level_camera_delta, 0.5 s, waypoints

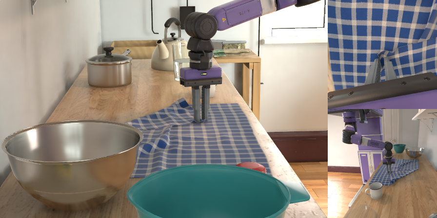R 99 410 1517, 0 100 0, -95 0 -30, 13. Camera 424, 0 25 97, 100 2 0

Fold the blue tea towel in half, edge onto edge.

R489501497500500500493
